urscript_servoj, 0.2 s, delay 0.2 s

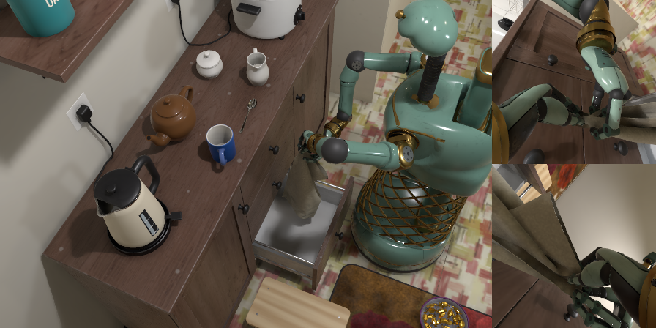R joints 96 -11 24 96 -57 65 -98, 379 134 585, 79 60 -14, -60 80 0, 0, tips 10 43 103, 18 50 107, 4 60 105. L joints 136 35 19 135 4 31 -88, 387 133 612, 35 15 -92, -58 81 -9, 0, tips 12 -33 106, 18 -42 105, 4 -41 107. Torso joints 379. Camera 16 1059 2068, 30 -46 -84, -90 -42 -10
servoj([1.6704, -0.1913, 0.4193, 1.6809, -1.0025, 1.1260, -1.7032]) # right
rq_move(255) # right
set_thumb([0.010, 0.043, 0.103]) # right
set_index([0.018, 0.050, 0.107]) # right
set_middle([0.004, 0.060, 0.105]) # right
servoj([2.3714, 0.6110, 0.3239, 2.3645, 0.0678, 0.5387, -1.5318]) # left
rq_move(255) # left
set_thumb([0.012, -0.033, 0.106]) # left
set_index([0.018, -0.042, 0.105]) # left
set_middle([0.004, -0.041, 0.107]) # left
set_torso([0.379])

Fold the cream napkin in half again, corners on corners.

set_thumb([0.014, 0.050, 0.101]) # right
set_index([0.018, 0.052, 0.108]) # right
set_middle([0.004, 0.066, 0.105]) # right
rq_move(254) # left
set_thumb([0.014, -0.050, 0.101]) # left
set_index([0.017, -0.032, 0.101]) # left
set_middle([0.004, -0.034, 0.103]) # left
